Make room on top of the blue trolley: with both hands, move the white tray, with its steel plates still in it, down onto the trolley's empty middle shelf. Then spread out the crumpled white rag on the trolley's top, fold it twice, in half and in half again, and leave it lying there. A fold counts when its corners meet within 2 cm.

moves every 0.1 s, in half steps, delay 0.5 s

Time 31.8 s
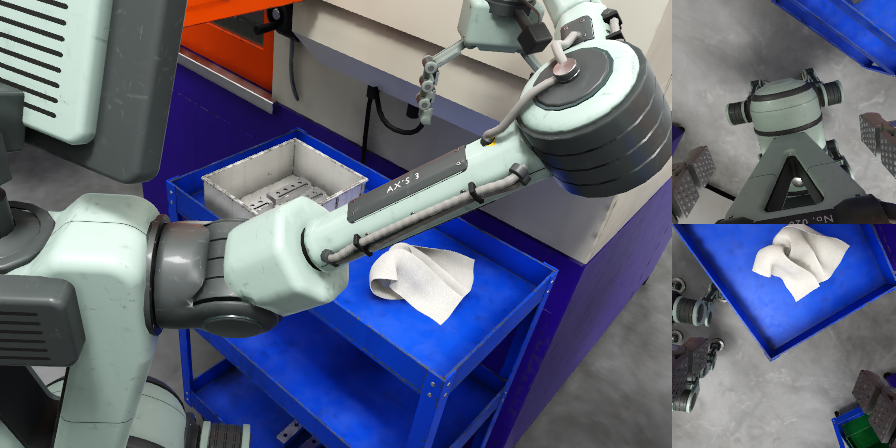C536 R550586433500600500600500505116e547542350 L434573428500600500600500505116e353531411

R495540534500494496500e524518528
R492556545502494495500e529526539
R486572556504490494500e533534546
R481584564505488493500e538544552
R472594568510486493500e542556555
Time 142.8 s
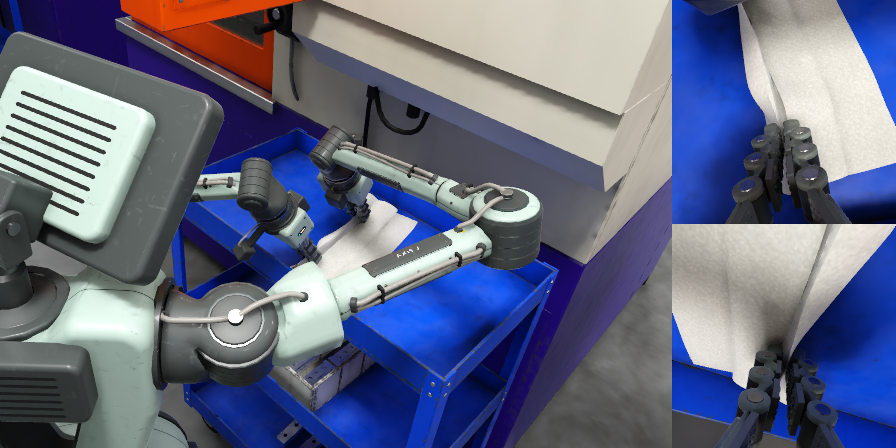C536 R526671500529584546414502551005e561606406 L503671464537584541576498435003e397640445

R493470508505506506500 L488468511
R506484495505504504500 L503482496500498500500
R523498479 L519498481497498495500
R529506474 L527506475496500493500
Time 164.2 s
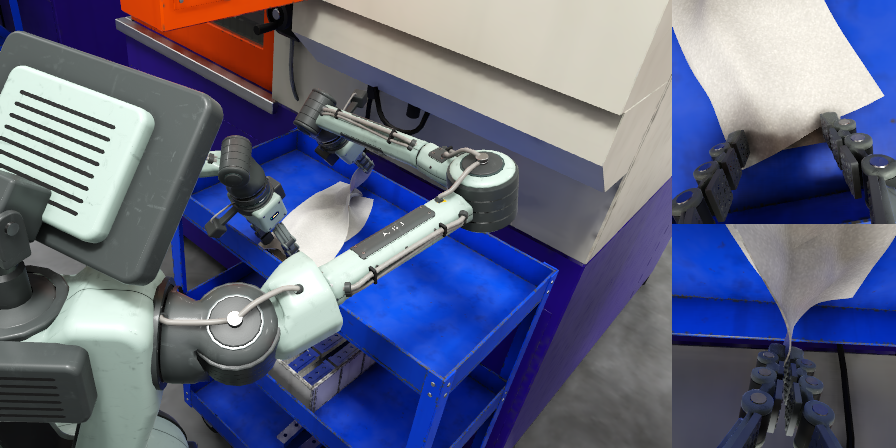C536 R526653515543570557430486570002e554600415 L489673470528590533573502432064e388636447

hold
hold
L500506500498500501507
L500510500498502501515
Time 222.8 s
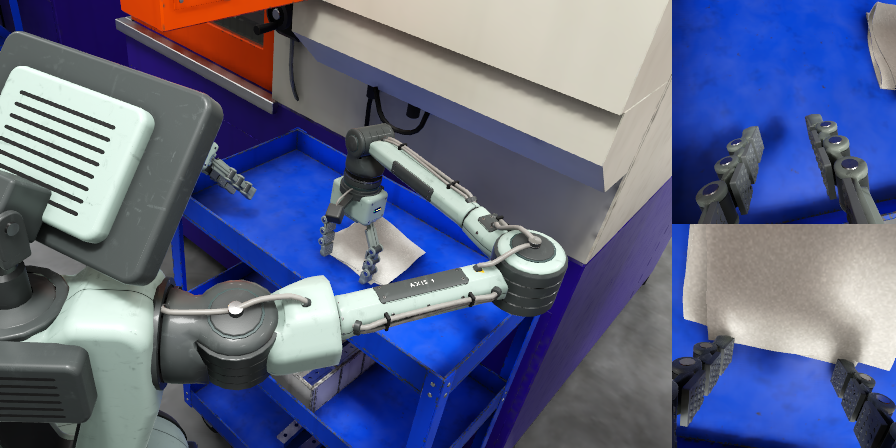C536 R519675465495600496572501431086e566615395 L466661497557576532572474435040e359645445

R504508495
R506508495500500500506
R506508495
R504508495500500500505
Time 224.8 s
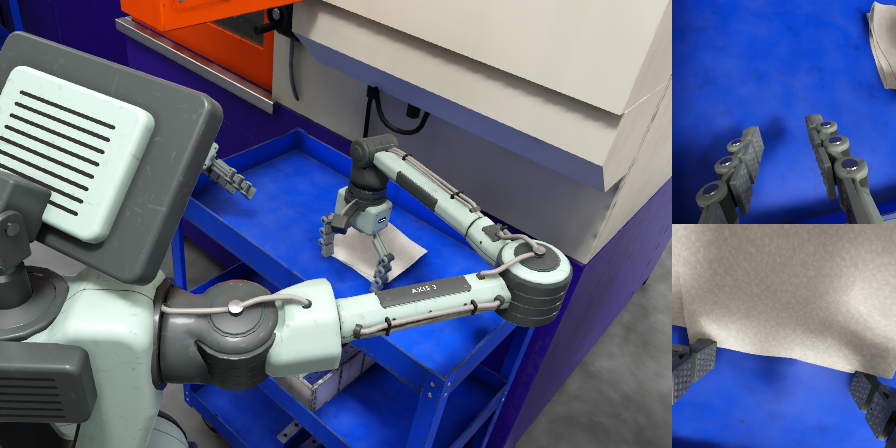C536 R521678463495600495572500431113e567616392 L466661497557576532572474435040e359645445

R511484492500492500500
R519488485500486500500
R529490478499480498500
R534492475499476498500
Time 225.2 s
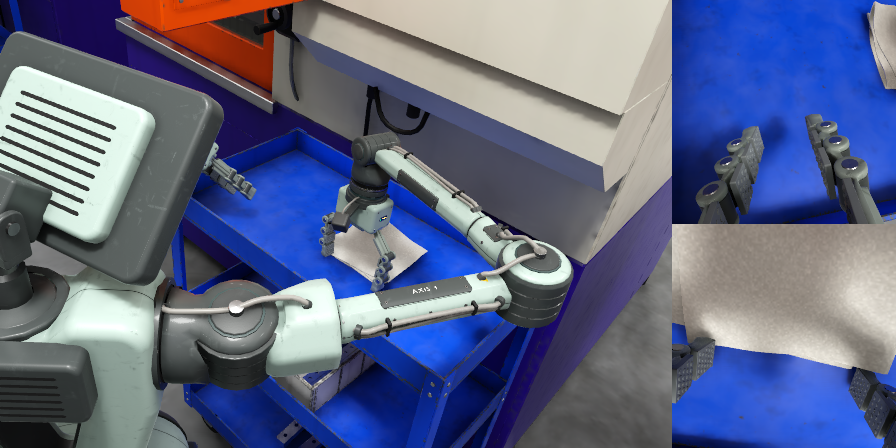C536 R521677462495600495572500431112e567616392 L466661497556576532572474435040e359645445

R535494473500476500500
R534494474500478500500
R521496484500486500500
hold
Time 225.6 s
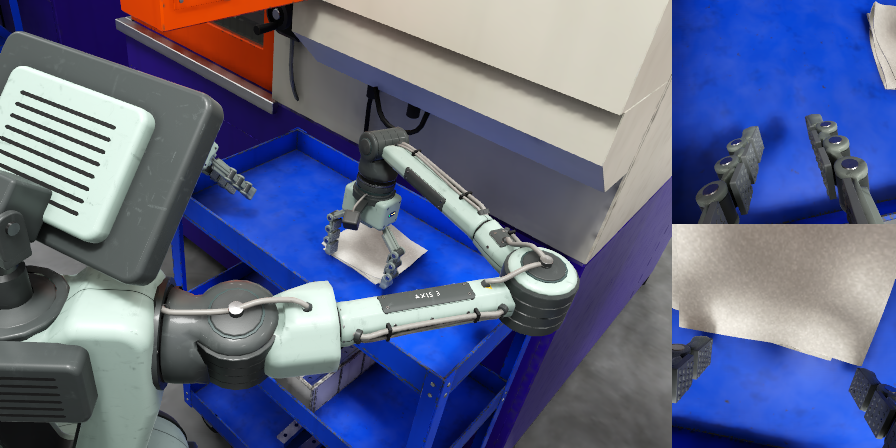C536 R525673459495600495578500437112e568616389 L466661497557576532572474435040e359645445

hold
hold
R500496500500502500460
R502492499500502500460
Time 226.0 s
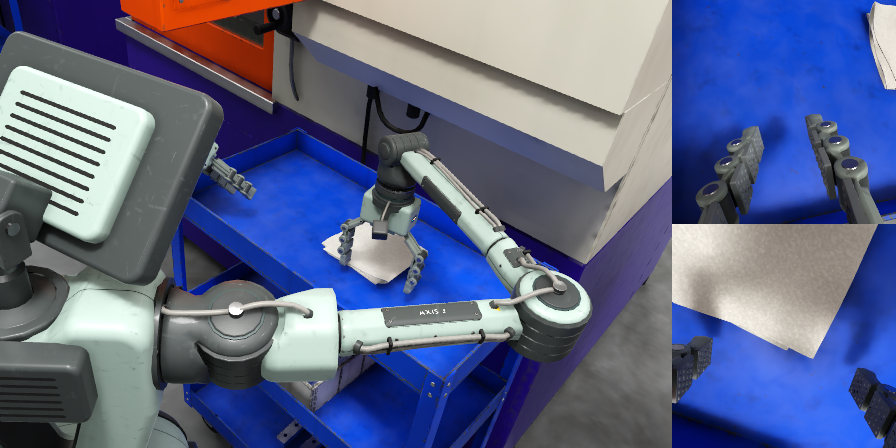C536 R532672454496600494588501452112e570618381 L466661497557576532572474435040e359645445

R502490499500502500460
R500490500
R500490500500502500500
R501490502500502500460
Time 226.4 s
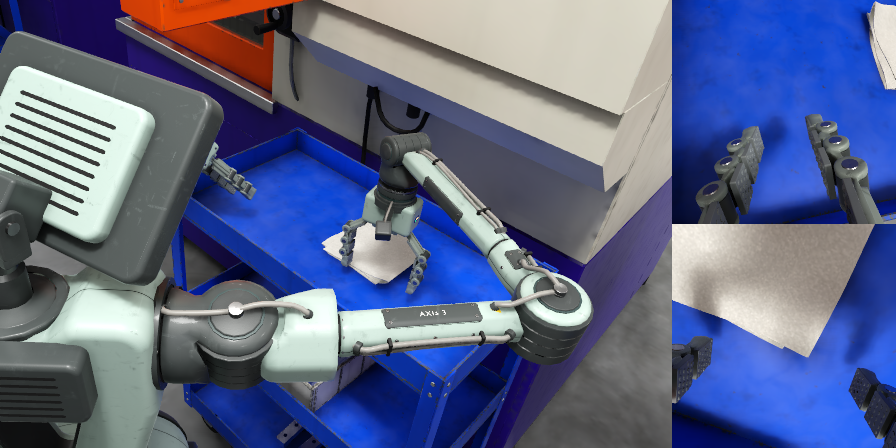C536 R533671454496600494588500452112e570619380 L466661497556576532572474435040e359645445

R501490502500502500460
R500490500500502500460
R500490500500502500464
R500492500
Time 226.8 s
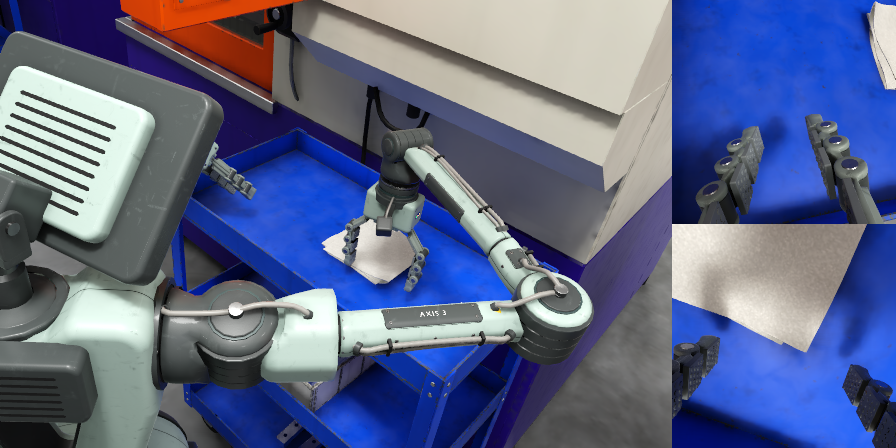C536 R533669454496600494587500451098e570618380 L466661497556576532572474435040e359645445

R500504500
R502516499
R505520497
R504520495
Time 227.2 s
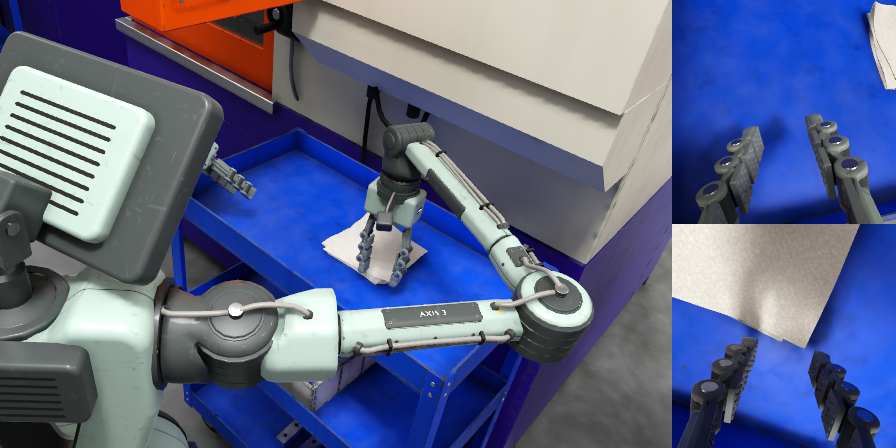C536 R533667454496600495586501450041e570618380 L466661497556576532572474435040e359645445

R504518495
R506516499
R503512501
R500510500
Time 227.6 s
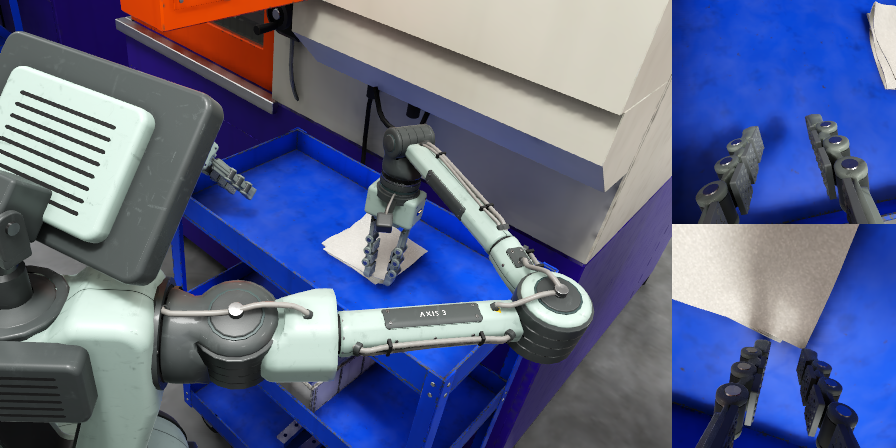C536 R533669454496600494586500449027e570618380 L466661497556576532572474435040e359645445

R500508500
R500506500
hold
R502506499
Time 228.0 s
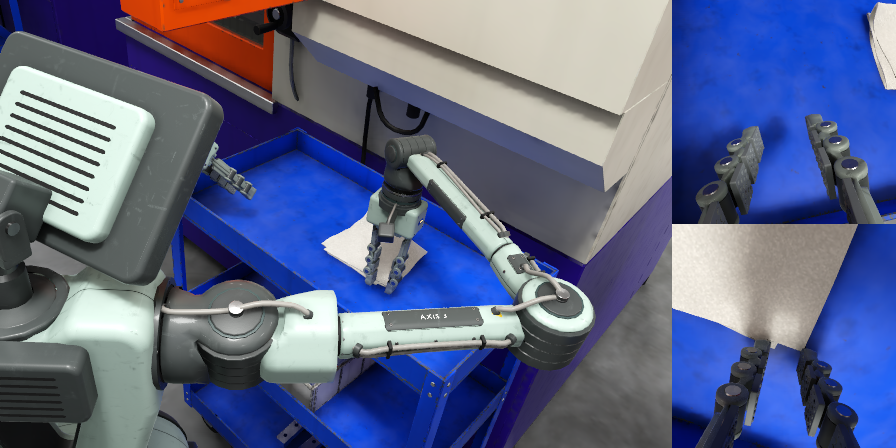C536 R534672453496600494586500449027e570619379 L466661497556576532572474435040e359645445

hold
hold
R500506500498500501495
hold
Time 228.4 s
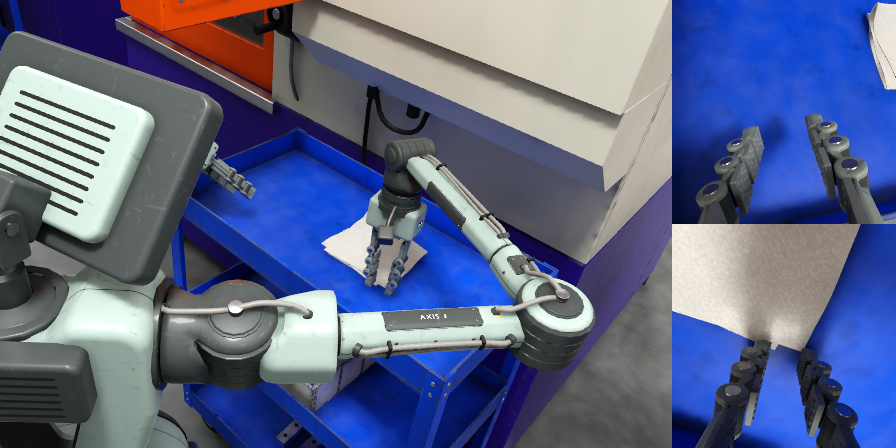C536 R534673453496600495586501450027e570619379 L466661497557576532572474435040e359645445

R502506499500500500495
hold
hold
R500506500
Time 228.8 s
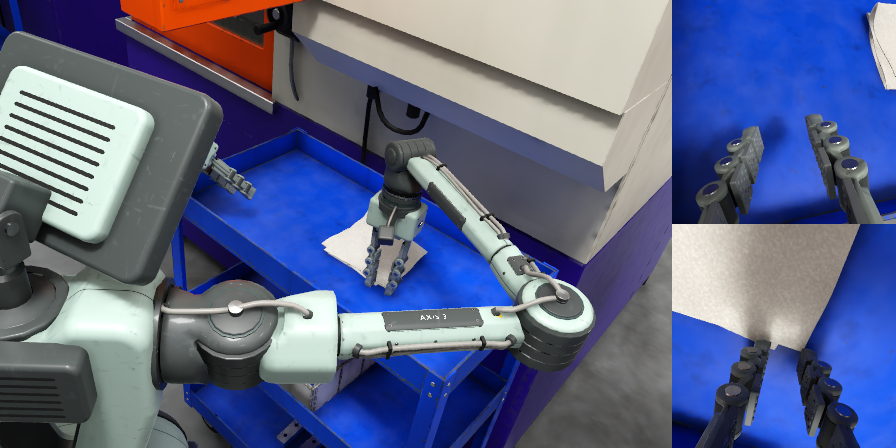C536 R534673453496600495586501450027e570619378 L466661497557576532572474435040e359645445

R500506500497500499495
R502506499
R505506497500500500493
hold
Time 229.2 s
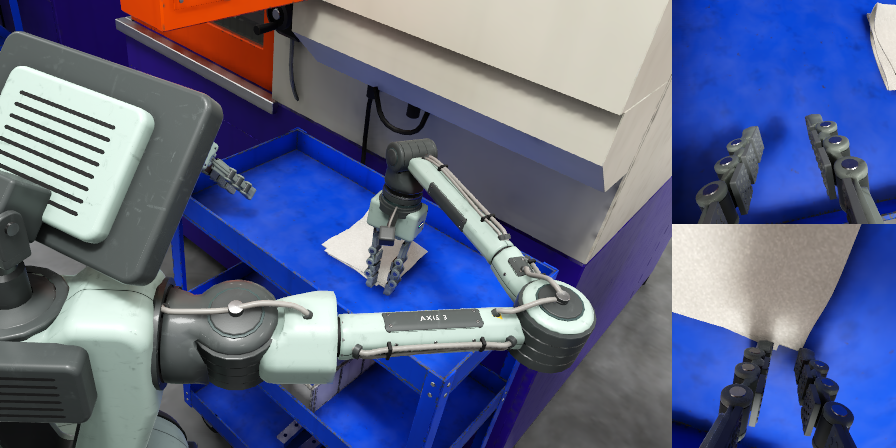C536 R534673453495600495586502450022e570619378 L466661497557576532572474435040e359645445

R505506497500500500496
R505504497
R504504495
R504504495
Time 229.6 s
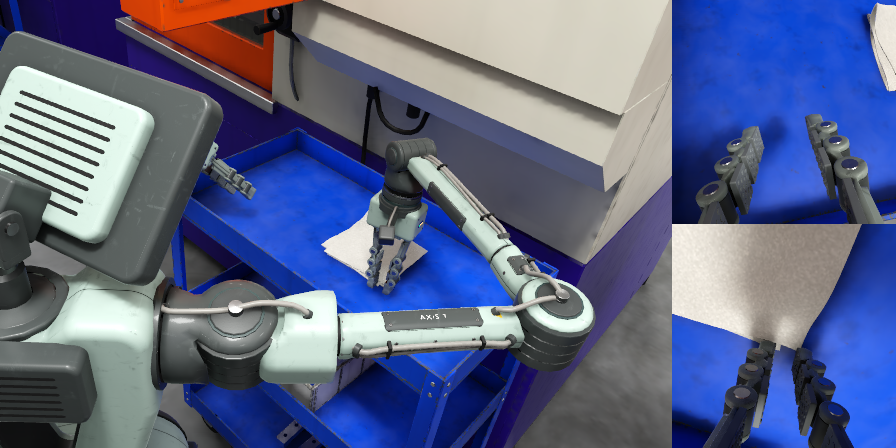C536 R534673453496600495586501450016e570619378 L466661497557576532572474435040e359645445

R507504496497500499500
hold
hold
hold
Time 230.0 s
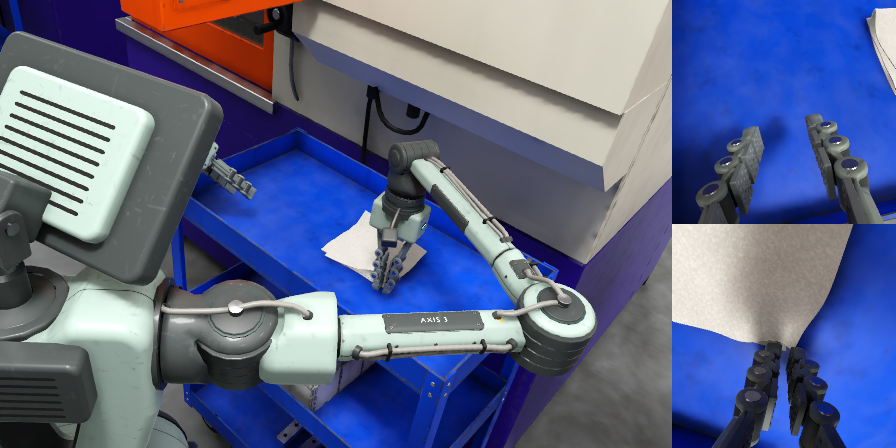C536 R535674453496600495586502450008e570620377 L466661497557576532572474435040e359645445

R499494498
R499482498500502500540
R499474498500500500540
R498472496500500500540
R498482496500500500540
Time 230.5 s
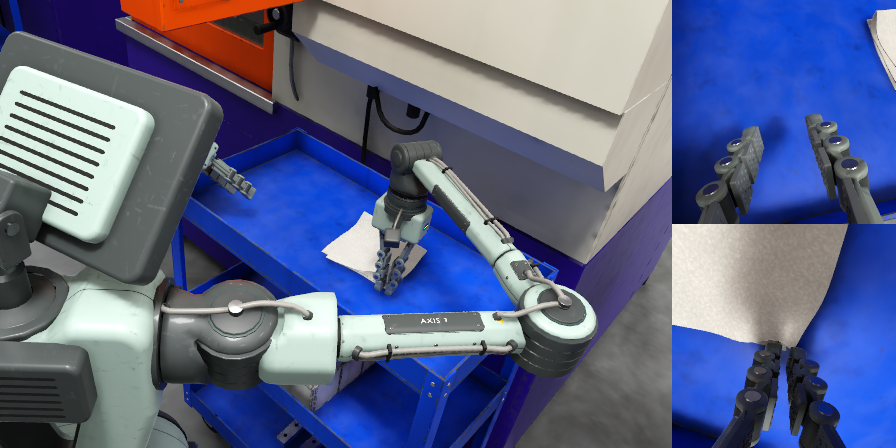C536 R536674452496600495586501450008e570620377 L466661497557576532572474435040e359645445

R501494497500500500540
R504498498500500500538
hold
R501498497
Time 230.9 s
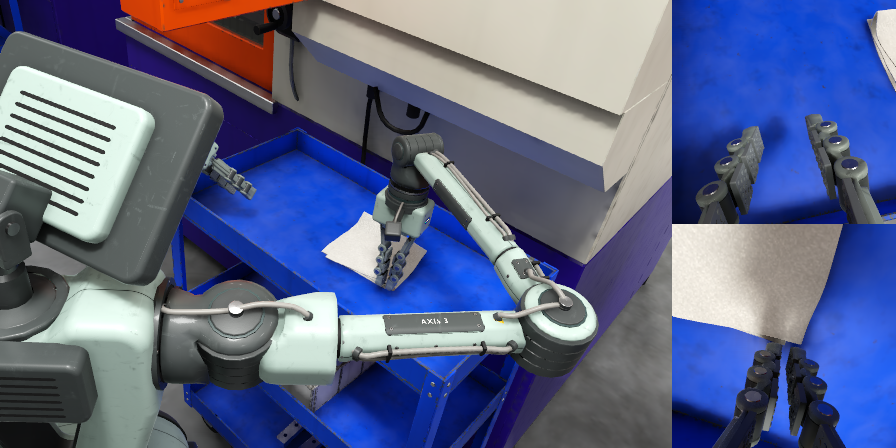C536 R536669452496600495586501450007e570620377 L466661497557576532572474435040e359645445

hold
R500500500
hold
hold
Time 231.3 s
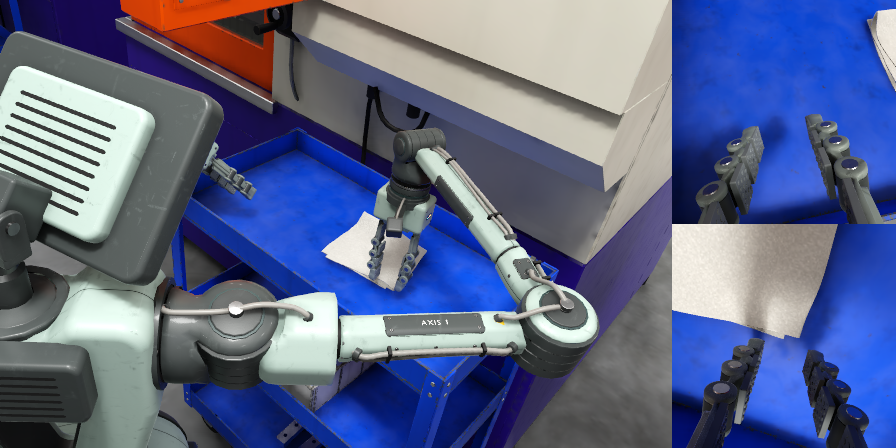C536 R536668451496600495586501449047e571620376 L466661497556576532572474435040e359645445

hold
R499502503501498502473
R499502503501496502500
R499502503502496504500
R499502503502496504500
R499502503502496504500
R499504503502496504500
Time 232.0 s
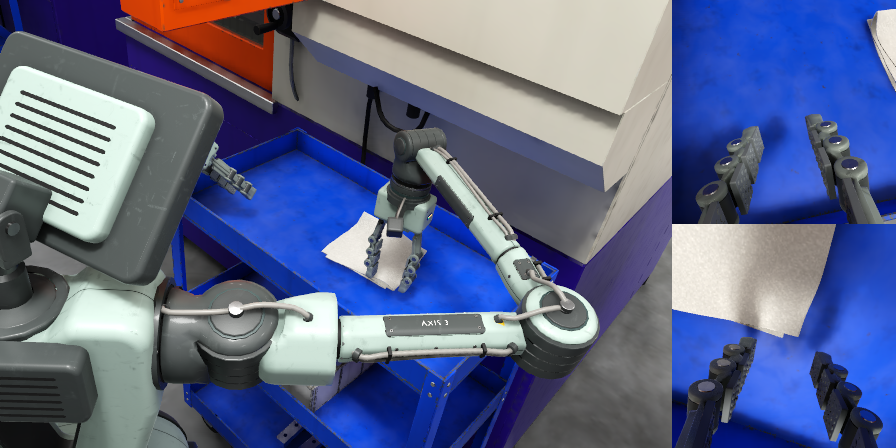C536 R536667451496600495586501449051e571620376 L466661497556576532572474435040e359645445

R501512502
R501520502
R501522502
R501518502
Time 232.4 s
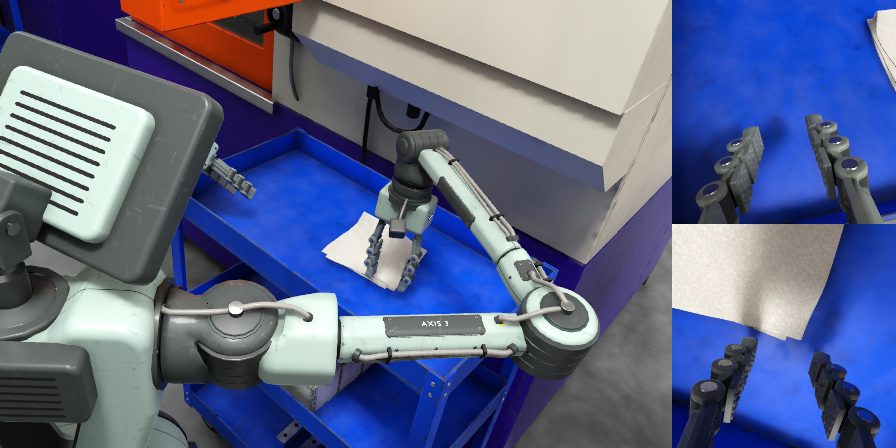C536 R536668451494600496588504452044e571620376 L466661497556576532572474435040e359645445

R503512501
R501508502
R500508500
hold
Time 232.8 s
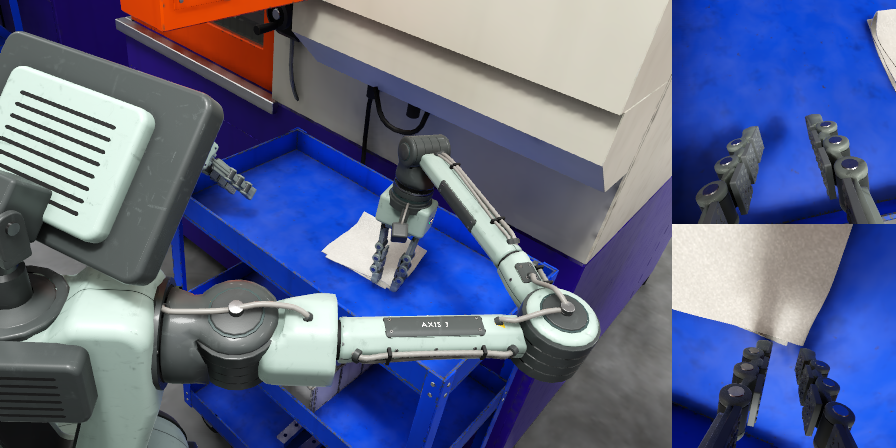C536 R536671452492600496589505454024e571620375 L466661497556576532572474435040e359645445

R502510499
R502510499498500501496
hold
hold
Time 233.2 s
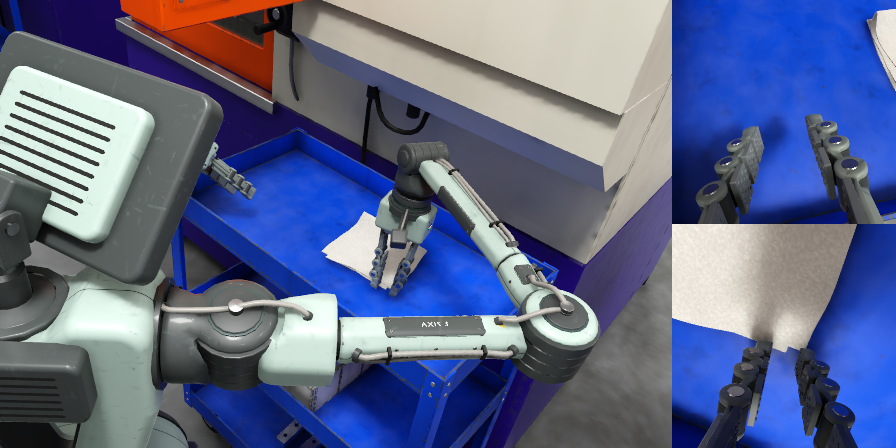C536 R536673452492600497589506454024e571620375 L466661497557576532572474435040e359645445

hold
hold
hold
hold
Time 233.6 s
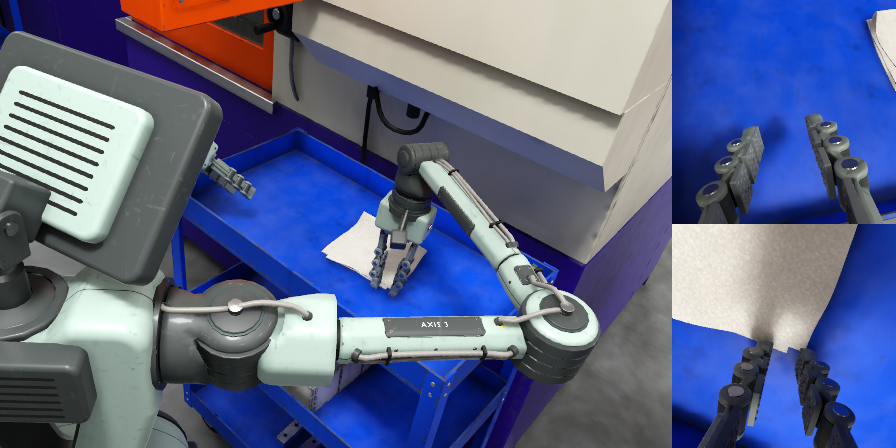C536 R536673452492600497589506454024e571620375 L466661497557576532572474435040e359645445

hold
R502508499499500498496
hold
R504508498498500501492
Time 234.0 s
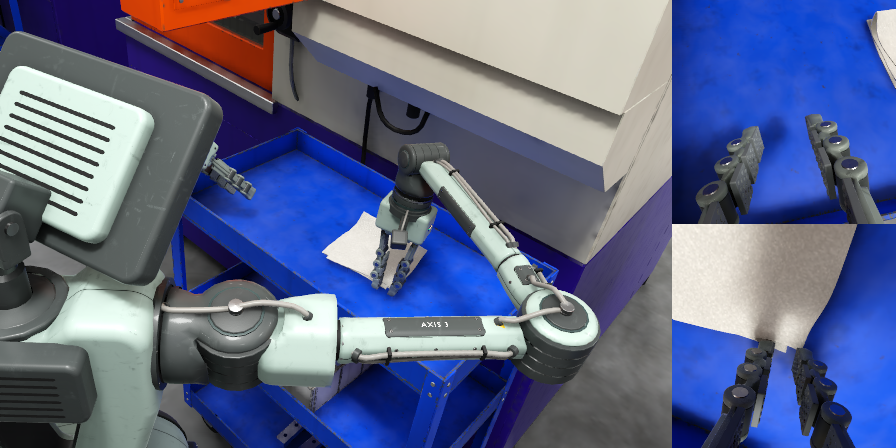C536 R537673452492600497589506454020e571620375 L466661497557576532572474435040e359645445

R505508497499500503500
R506506495
R504506495
R504506498
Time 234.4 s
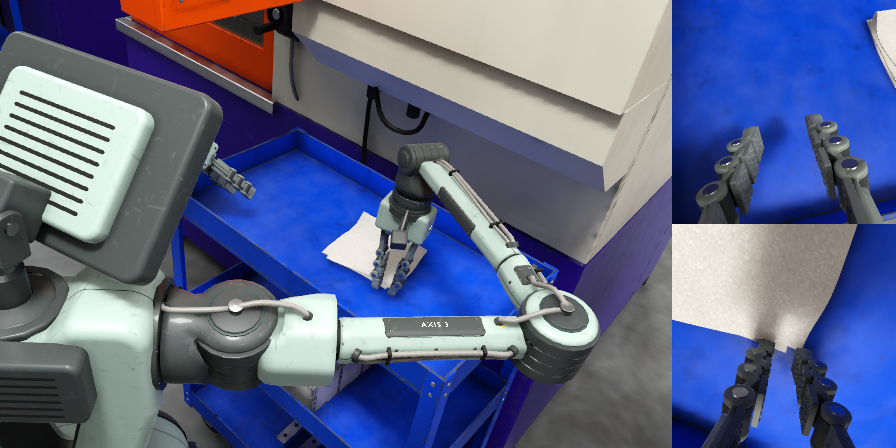C536 R537673452492600497589506454020e571620375 L466661497557576532572474435040e359645445

hold
hold
R501496497 L517500485500508500500
R501484497497500499540 L534498471500516500500
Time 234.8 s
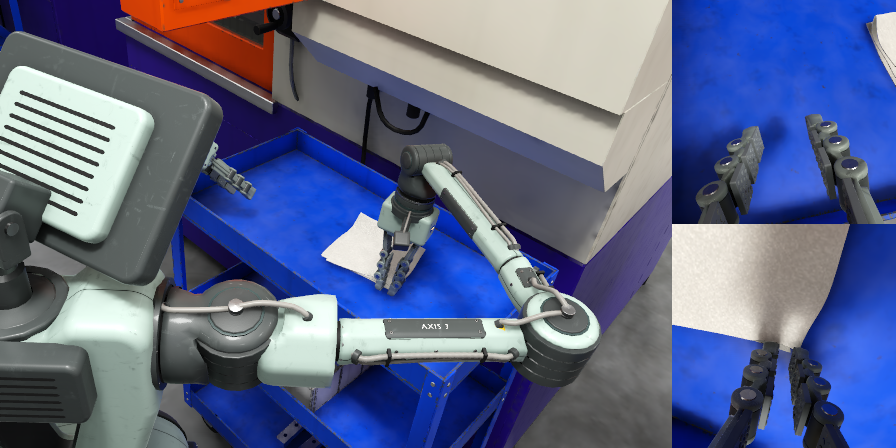C536 R537673452491600497589507454012e571621374 L466661497557576532572474435040e359645445

R499474498499500498540 L540496464500518500500
R496472497499500498540 L536496465500518500500
R498482496499500498540 L538498464500518500500
R500492496499500498540 L539498466500518500500
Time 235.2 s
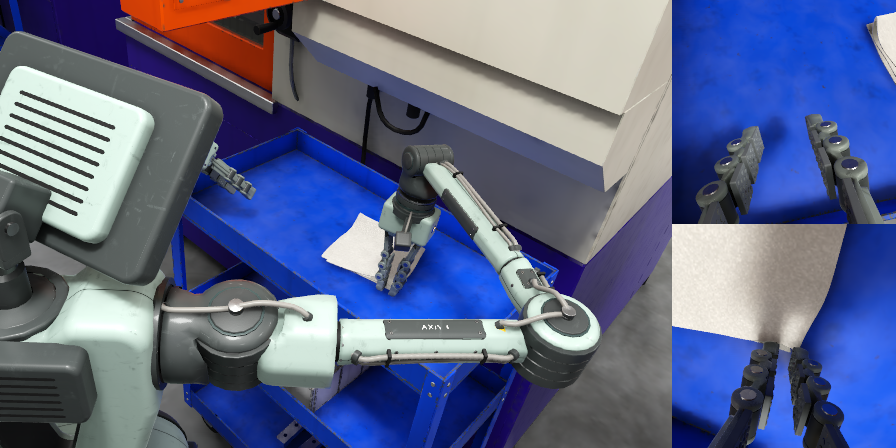C536 R538673452491600497589506454012e571621374 L466661496557576531571474435040e359645445

R503498496499500498531 L537498467500518500500
R503498496499500498500 L534498466500516500500
L521498480500510500500
hold
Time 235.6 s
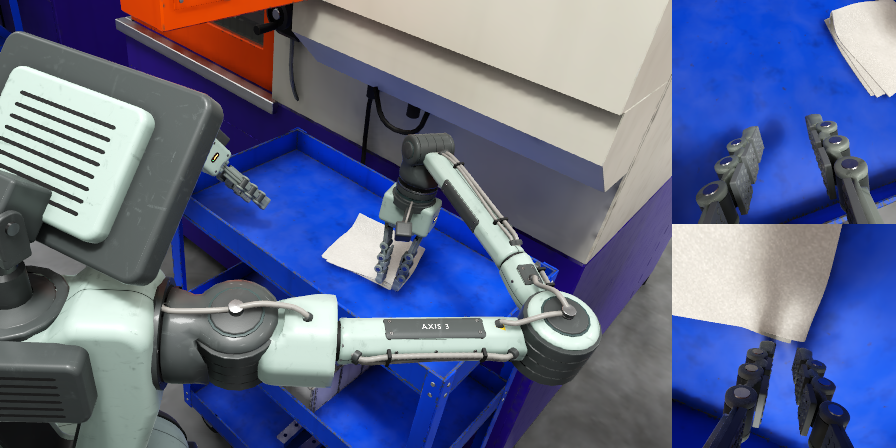C536 R537668451492600496589505454024e571620374 L475660488561576523561474425040e363645446

L500500500
hold
L504502498497500499500
R501502506505502504500 L522508495484496499500
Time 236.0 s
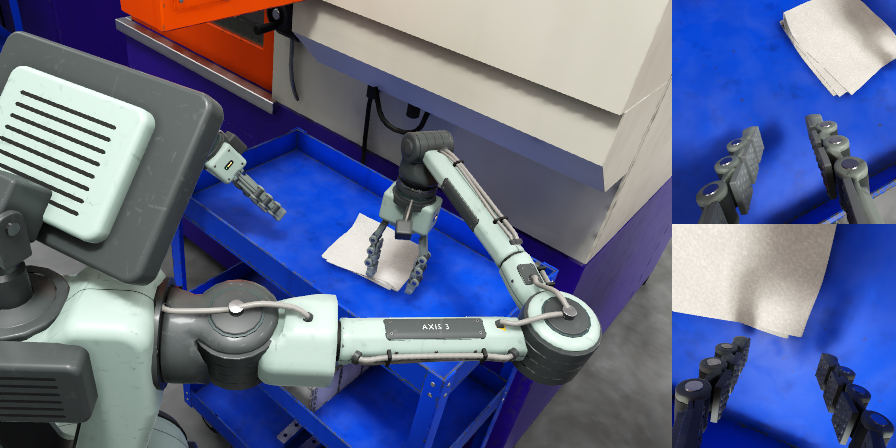C536 R538667450494600496589504454061e571620374 L483659481563576515552474418040e369645446

R502502512507504510500 L545514490470494500500
R505504513509506513500 L555516485465494498500
R502504512509506513500 L553514486465494498500
R501504511510506511500 L553514486465492498500
R502504512510506511500 L553514486468492499500
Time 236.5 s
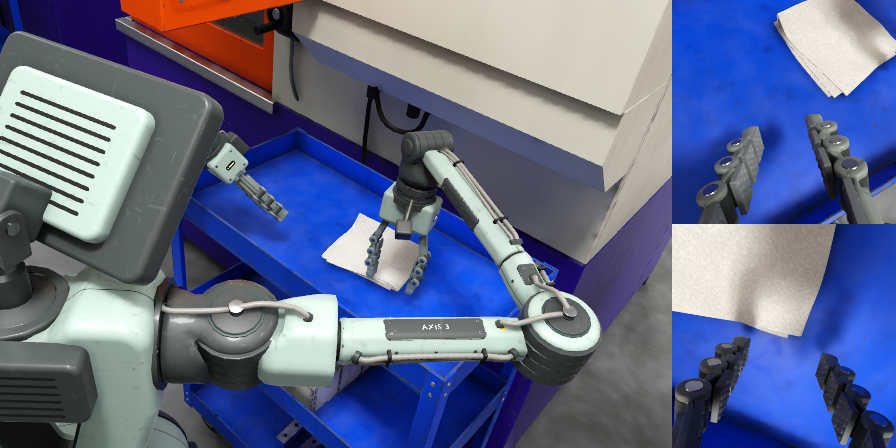C536 R538667450494600496589504454061e571620374 L483659481563576514551473418040e370645446

R501504511508506511500 L547514487472494499500
R503504510506506508500 L541516488477494499500
R502508508505502504500 L531516491483496498500
R500510504504500503500e500510496 L523514492490498498500e512504494
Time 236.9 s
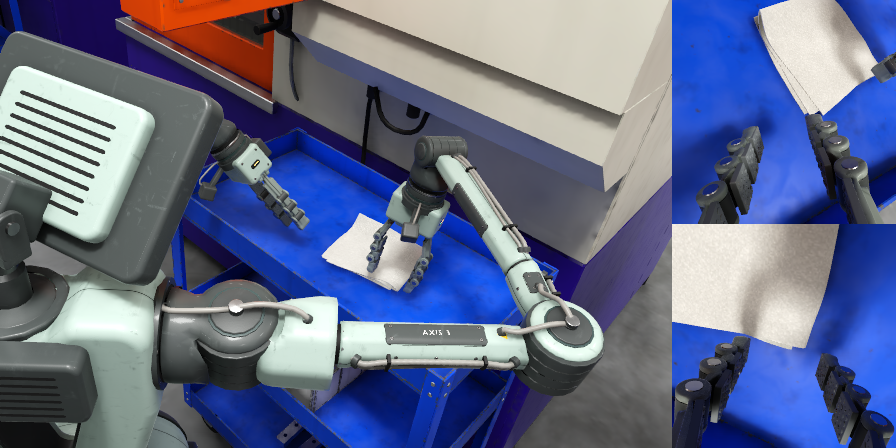C536 R538668453485599502586514451061e571621371 L494663478563577497554453430040e383645446

R500510504 L516512496e510498497
R497510504501502502500 L512512496
R498508501 L507508496500500500500
R500508500500500500500 L502508499
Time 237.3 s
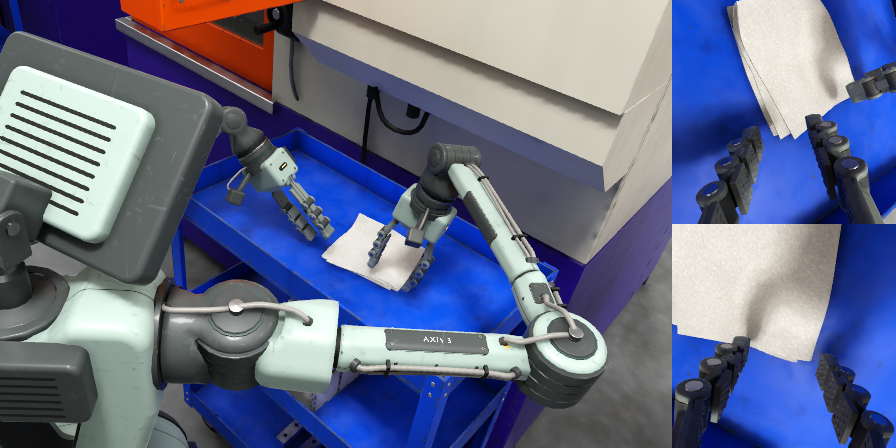C536 R539669456478597509582524448061e571622368 L505666475565574483557438445040e395645444

R501506502 L501506502
R498506501
L502504499
L502504499
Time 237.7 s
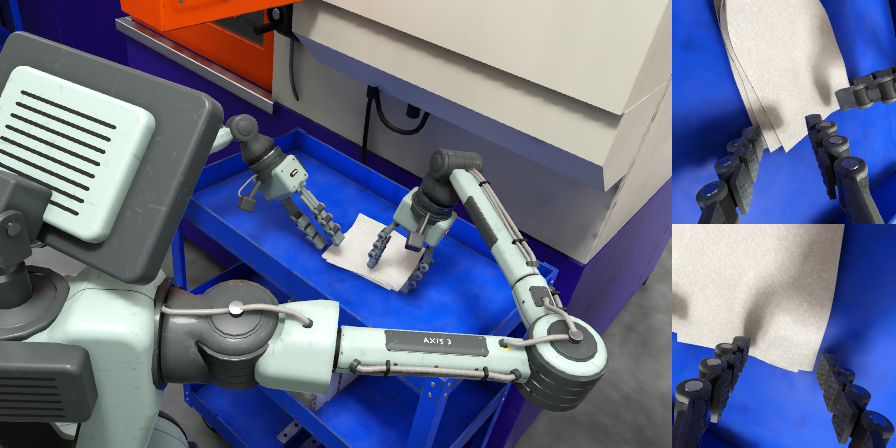C536 R539671457476597511582526448061e571622367 L509669474565573480557436448040e399645443

hold
hold
L504504498
L505504497
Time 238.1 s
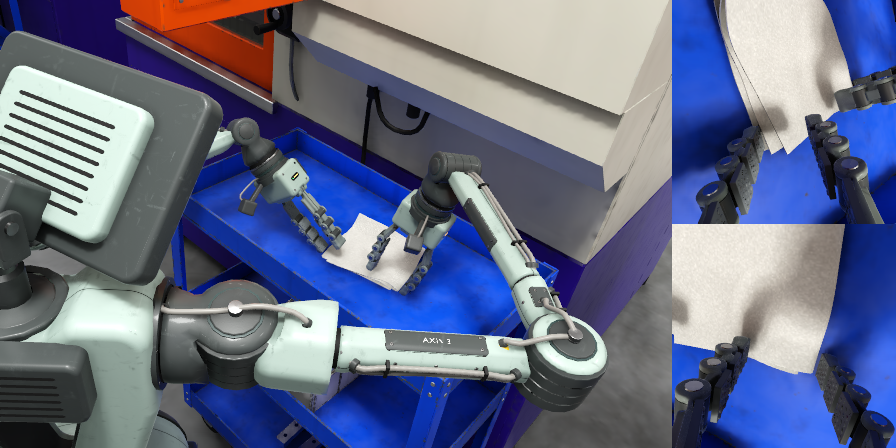C536 R538672457477597511582526448061e571622367 L509670474565573480557436449040e399646443

L507504496
L507502496
L507502496
R499506503 L507502496
L507502496
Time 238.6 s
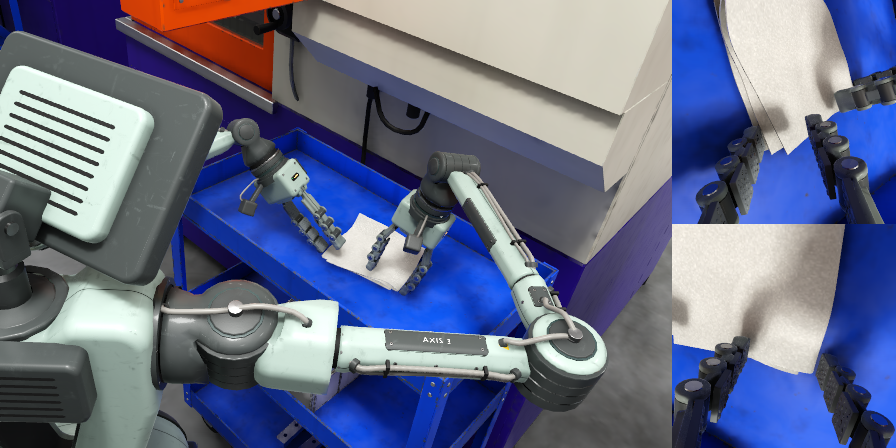C536 R538672457477597511582525448061e571622367 L510670474565573480557436449040e400646443

L509504495
L509504495
R497506504 L508504494
L506502495
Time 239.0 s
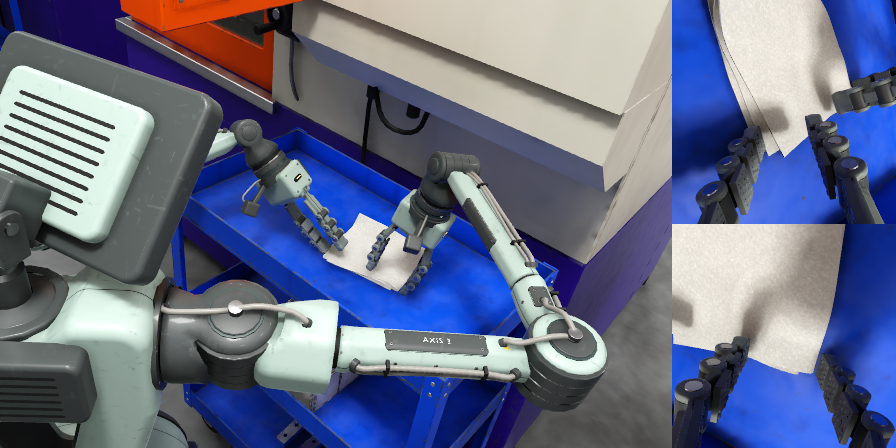C536 R538672457477597511582525448061e571622367 L511670473565573480557436449040e400646442

L507502496
hold
hold
hold
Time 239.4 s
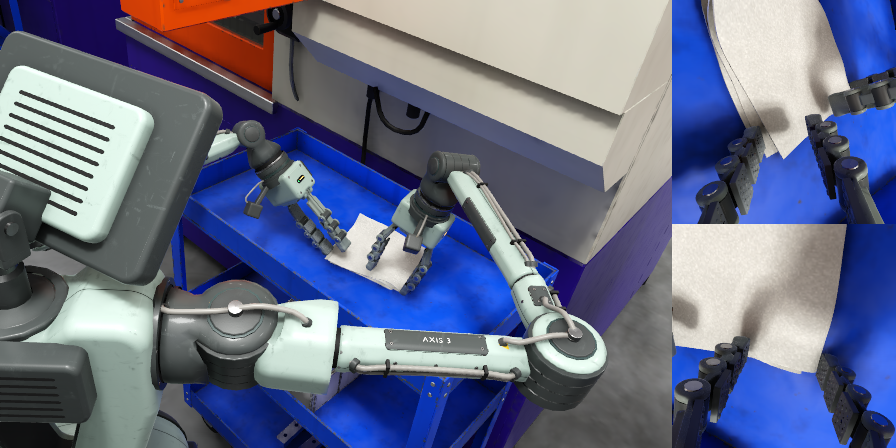C536 R538672457477597511582525448061e571622368 L512670472565573480557436448040e401646442

hold
hold
R502502499505498509489 L500504500502496499491
R505500497510498515484e498514470 L500506500506492499486
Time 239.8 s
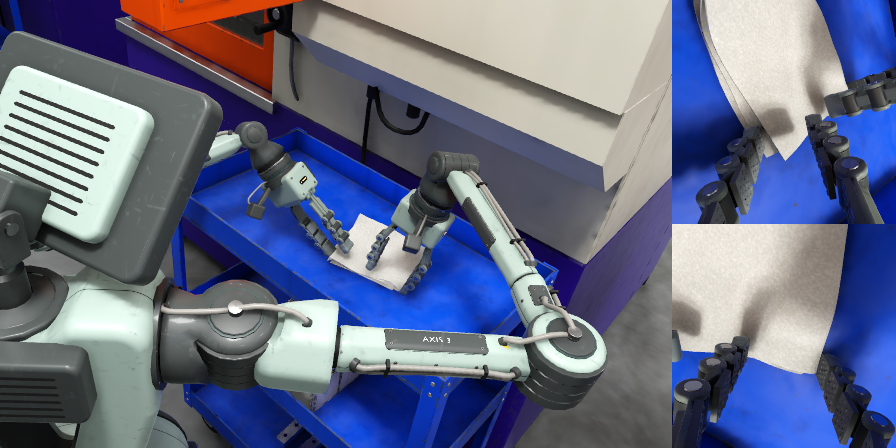C536 R538672457477597511582525448061e571622368 L513670471565573480557436448040e402646442

R509500495512500519500 L498506501509492500500
R509500495512500519479 L498506501507492501482
R509500495511500517500 L499504503507492501500
R509500495509500518478 L498502501509492500500
R509502495509500518500 L498502501509492500500
R509502495511500517480e495516473 L498504501509492500500
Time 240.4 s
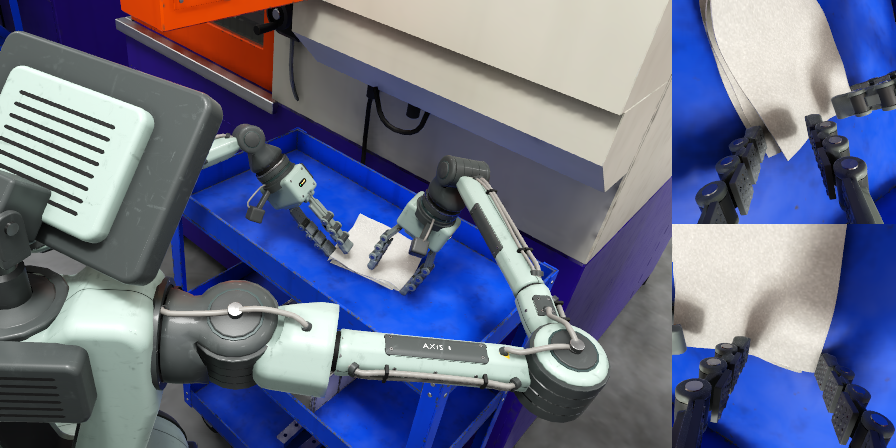C536 R539671456471594515580533450061e571624365 L513670471566574485559437448038e400647442

R507500496509500513500e495520478 L499504498512492505500
R504500498506500508500e497510486 L503504496514492510500
R503502496504500507500 L504502495517494511500
R504502498504500507500 L504502495517494511500
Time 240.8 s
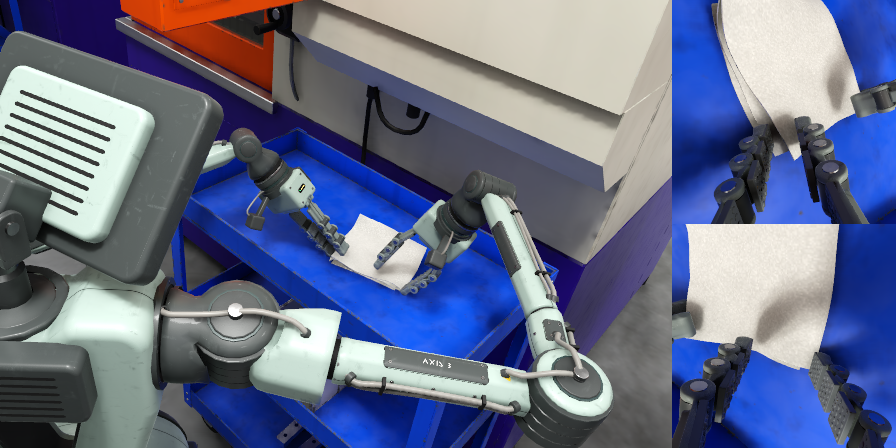C536 R541671455457587523574549453046e570627356 L512671472566575495562441448022e396648443

R504502498505500509500 L503502496517494511500
R504502498505500509497 L503502496517494511505
R504500498504500507500 L503504496515494512500
R502500499505500506500 L504504495514494510510
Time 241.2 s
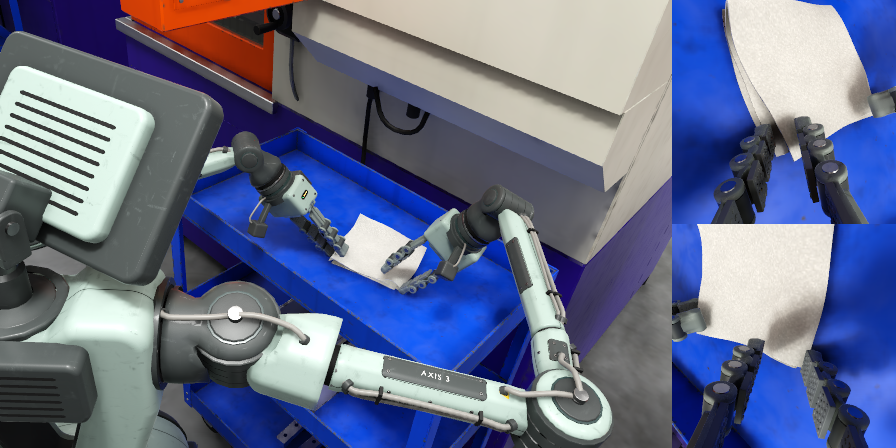C536 R542671454451583528570556456037e569629353 L513672471563578506568450447022e396647443

L504502495514496509500
L504502495508498507515
L505504497505500504500
L507502496505500504505
